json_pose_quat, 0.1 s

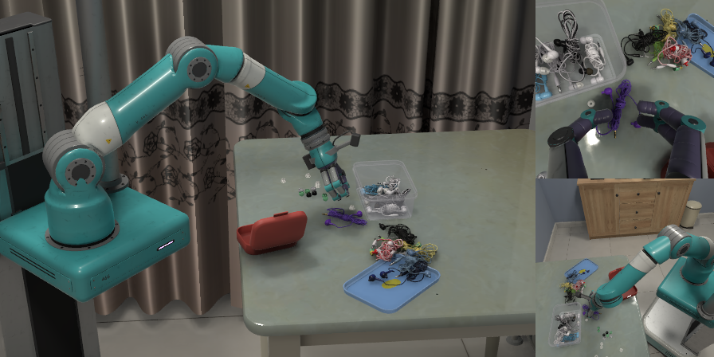R 372 462 808, 53 8 -84, 46 -86 21, 27, tips 0 -21 108, 10 20 109, -10 20 109. Camera 1373 -900 1728, -59 66 -46, 75 66 -1
{"arm": {"position": [0.372, 0.462, 0.808], "rotation": [0.034, 0.923, 0.261, 0.280], "gripper": 0.027, "thumb": [0.000, -0.021, 0.108], "index": [0.010, 0.020, 0.109], "middle": [-0.010, 0.020, 0.109]}}

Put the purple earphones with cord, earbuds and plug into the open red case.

{"arm": {"position": [0.374, 0.463, 0.802], "rotation": [0.033, 0.923, 0.261, 0.280]}}
